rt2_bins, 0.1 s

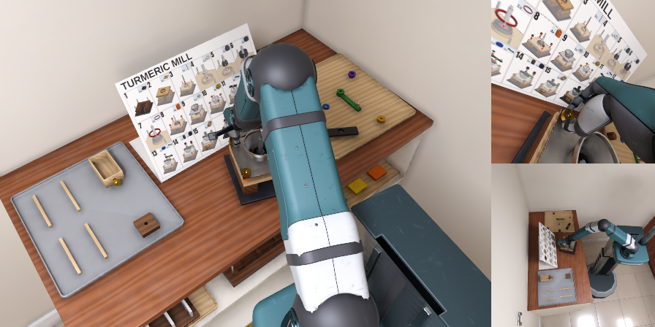R -95 -606 102, -1 0 -100, -26 -96 0, 8, tips 13 30 124, 18 62 126, 7 43 70. Base. Camera 261 133 1029, -29 -55 -78, -88 48 -1

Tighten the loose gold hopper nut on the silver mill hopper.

0 128 128 128 128 128 128 255 126 121 130 127 135 130 128 128 128 128 128 128
